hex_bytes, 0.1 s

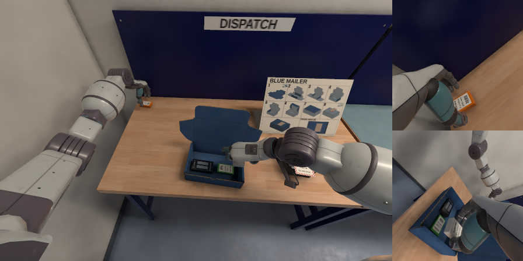R 173 559 338, 7 90 42, -98 0 18, 40, tips 22 27 153, 30 86 155, 6 88 155. L -332 640 817, 0 100 -1, -20 -1 -98, 72, tips 21 -12 153, 30 -104 155, 6 -104 155. Base. Camera 695, 0 76 65, 100 0 0

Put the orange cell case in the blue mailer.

81C8998238097F47F8C9D800800800800800800800800800800800800800800800659800800800800800800800800800800800800
